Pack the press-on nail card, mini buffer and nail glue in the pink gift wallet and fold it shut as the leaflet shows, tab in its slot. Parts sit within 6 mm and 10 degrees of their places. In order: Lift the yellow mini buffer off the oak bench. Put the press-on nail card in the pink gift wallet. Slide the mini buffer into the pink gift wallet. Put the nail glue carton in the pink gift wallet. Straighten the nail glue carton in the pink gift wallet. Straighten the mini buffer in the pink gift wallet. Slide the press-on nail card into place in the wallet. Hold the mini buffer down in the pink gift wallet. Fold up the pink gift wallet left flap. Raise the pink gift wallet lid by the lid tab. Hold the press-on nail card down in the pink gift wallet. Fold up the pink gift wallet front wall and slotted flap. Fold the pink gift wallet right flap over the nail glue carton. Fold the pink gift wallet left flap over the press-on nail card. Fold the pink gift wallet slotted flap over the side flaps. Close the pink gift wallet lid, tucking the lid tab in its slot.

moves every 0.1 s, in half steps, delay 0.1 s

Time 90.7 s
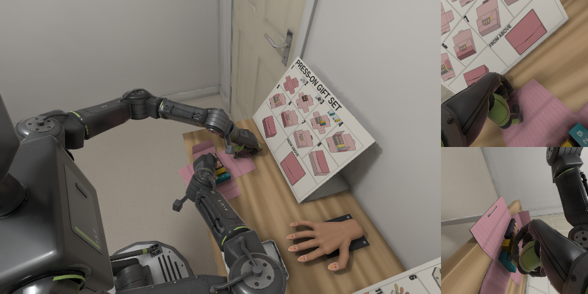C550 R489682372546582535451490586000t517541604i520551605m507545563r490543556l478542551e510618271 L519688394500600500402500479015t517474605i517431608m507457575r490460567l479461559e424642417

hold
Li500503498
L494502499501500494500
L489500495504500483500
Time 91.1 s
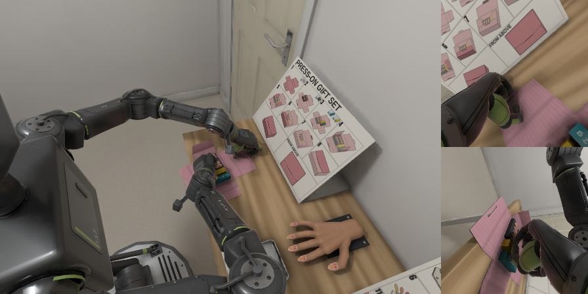C550 R489682372546582535451490586000t517541604i520551605m507545563r490543556l478542551e510618271 L519688394500600500402500479015t517474606i517432608m507457575r490460567l479461559e424642417

L485498494505500479500t500503502e466508517
L483498492504500483500
L485502492501500490500
L485506494498500498500
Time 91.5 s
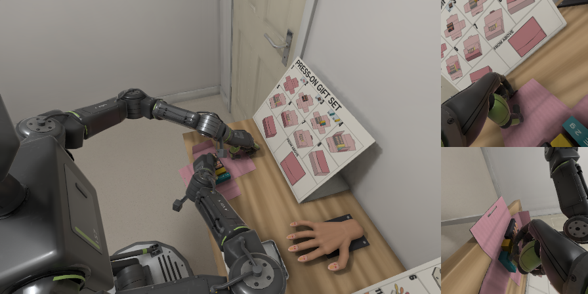C550 R489682372546582535451490586000t517541604i520551605m507545563r490543556l478542551e510618271 L517687393512599504403513479015t517474607i517432607m507457575r490460567l479461559e418643420

L485506494499500506500
L487506494499500508500
L491506495499502508500i500501500
L494504497i500500501
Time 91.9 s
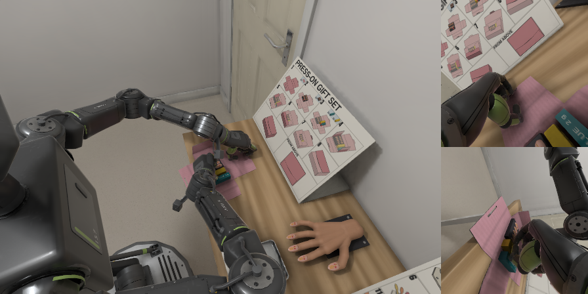C550 R489682372546582535451490586000t517541604i520551605m507545563r490543556l478542551e510618271 L515687392511599503403511479014t517474607i518434606m507457575r490460567l479461559e417643420

hold
Li499499501
hold
Lt500502500i499499501
L500500500t500509501i499491501
L500484502t497514502i498486501
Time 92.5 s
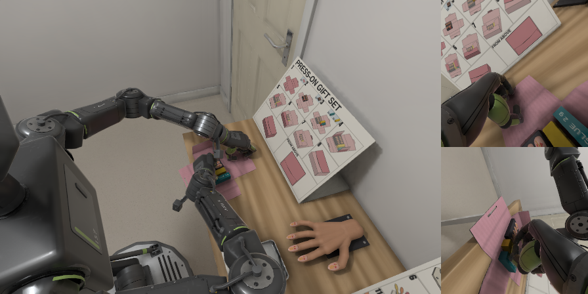C550 R489682372546582535451490586000t517541604i520551605m507545563r490543556l478542551e510618271 L514687391509600502403509480015t517475607i517434607m507457575r490460567l479461559e417643420

L502464502500500498500t498512500i498485501
L504454501t499502499i499492500
L504456501500506500500t501497498i500500499
L508468503503530504500i501503500
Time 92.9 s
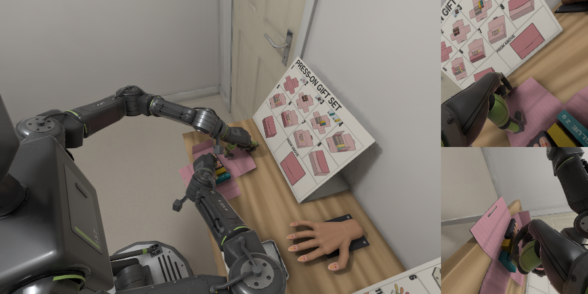C550 R489682372546582535451490586000t517541604i520551605m507545563r490543556l478542551e510618271 L515681392510600502403510479035t515488608i515419608m507457575r490460567l479461559e418641421

L513482506503554506500i500503500
L517490508501564506500
L519492507501566506500
L521494505501566506500
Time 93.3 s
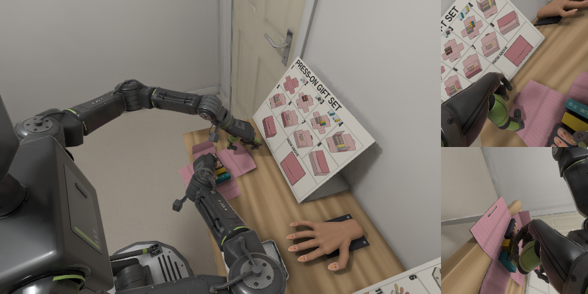C550 R489682372546582535451490587000t517541604i520551605m507545563r490543556l478542551e510618271 L517677393506600501401506513030t516484607i516422608m507457575r490460567l479461559e419636422

L519496505501566506500
L519500504503566504500
L517504504503566504500
L512514502500568502500
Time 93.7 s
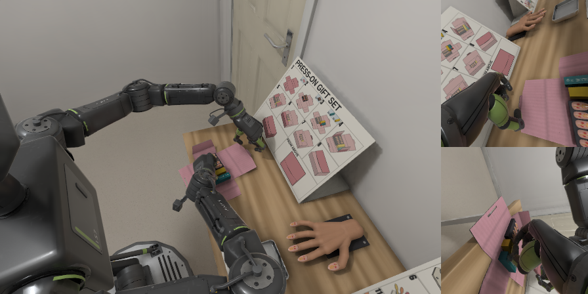C550 R489682372546582535451490586000t517541604i520551605m507545563r490543556l478542551e510618271 L521676394502600500419501559030t516484607i516422608m507457575r490460567l479461559e428634417

L508524503500564500500
L505532503502544500500
L503538504502524500500
L501538504
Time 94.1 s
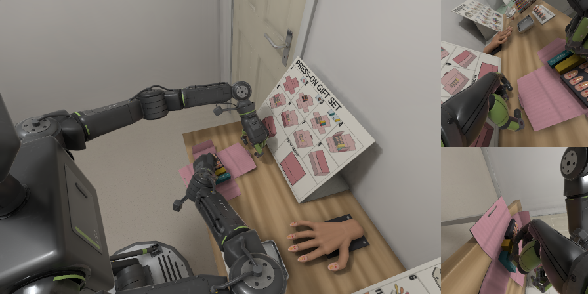C550 R489682372546582535451490586000t517541604i520551605m507545563r490543556l478542551e510618271 L523681394500600499452501588030t516484607i516422608m507457575r490460567l479461559e441633406

L498534502500502500500
L498520502
hold
hold
